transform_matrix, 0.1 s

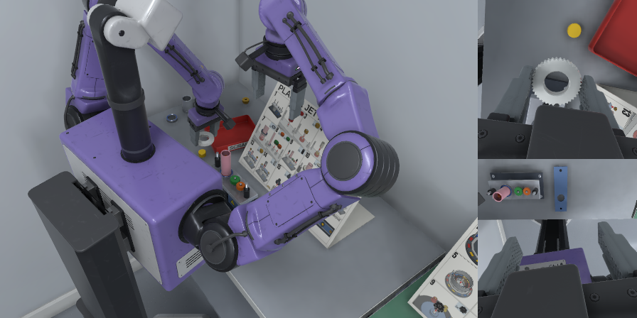R 342 -110 443, 0 0 -100, 0 -100 0, 94. L 372 186 143, 3 20 -98, 99 -13 0, 59. Base. Camera -257 -594 1014, 51 51 -70, 71 -71 0
right matrix: 1.000 0.002 0.001 0.342 0.002 -1.000 0.001 -0.110 0.001 -0.001 -1.000 0.443; gripper: 0.094
left matrix: 0.123 0.992 0.031 0.372 0.971 -0.127 0.203 0.186 0.205 0.005 -0.979 0.143; gripper: 0.059
base: 0.000 0.000 0.000

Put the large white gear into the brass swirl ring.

right matrix: 1.000 0.002 0.002 0.341 0.002 -1.000 0.001 -0.110 0.002 -0.001 -1.000 0.444
left matrix: 0.322 0.944 0.072 0.378 0.924 -0.330 0.192 0.141 0.205 0.005 -0.979 0.186; gripper: 0.049
